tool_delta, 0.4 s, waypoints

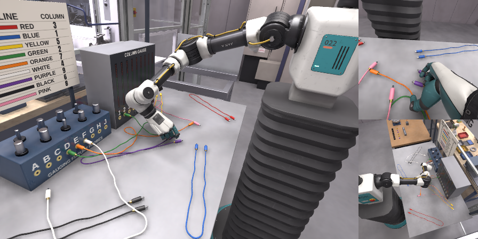R -5 492 758, 25 86 44, 76 10 -64, 35, tips 16 12 116, 16 80 112, 7 44 74, -10 40 66, -21 39 60. Base. Camera 515, 4 48 87, 100 -8 0

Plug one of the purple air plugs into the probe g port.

R500507503494500496480t501515491i502489495m500500499r500500499l500500500 B500500500
